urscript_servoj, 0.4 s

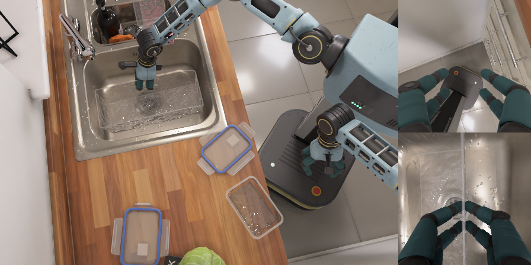R joints 42 106 -80 80 -65 41 -77, 314 -689 821, 27 -10 -96, -71 -69 -13, 0, tips 18 -6 130, 19 6 130, -19 7 130, -19 -6 130. L joints 111 -3 -99 113 -80 92 46, 291 -34 954, 22 27 -94, 42 -89 -16, 49, tips 19 32 130, 19 -33 131, -19 -33 131, -19 33 131. Torso joints 662. Camera 681 -208 1972, -27 -17 -95, -54 84 0
servoj([0.7333, 1.8458, -1.3897, 1.3932, -1.1288, 0.7146, -1.3453]) # right
rq_move(255) # right
set_thumb([0.018, -0.006, 0.130]) # right
set_index([0.019, 0.006, 0.130]) # right
set_middle([-0.019, 0.007, 0.130]) # right
set_ring([-0.019, -0.006, 0.130]) # right
servoj([1.9422, -0.0599, -1.7333, 1.9643, -1.3901, 1.6010, 0.8088]) # left
rq_move(143) # left
set_thumb([0.019, 0.032, 0.130]) # left
set_index([0.019, -0.033, 0.131]) # left
set_middle([-0.019, -0.033, 0.131]) # left
set_ring([-0.019, 0.033, 0.131]) # left
set_torso([0.662])

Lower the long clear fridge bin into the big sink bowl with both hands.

servoj([0.7412, 1.8804, -1.4635, 1.4767, -1.1623, 0.5530, -1.3041]) # right
set_thumb([0.018, 0.016, 0.117]) # right
set_index([0.019, -0.026, 0.105]) # right
set_middle([-0.019, -0.027, 0.104]) # right
set_ring([-0.019, 0.028, 0.105]) # right
servoj([1.9428, -0.0592, -1.7331, 1.9655, -1.3905, 1.6009, 0.8093]) # left
rq_move(141) # left
set_thumb([0.019, 0.033, 0.130]) # left
set_middle([-0.019, -0.032, 0.131]) # left
set_ring([-0.019, 0.034, 0.131]) # left
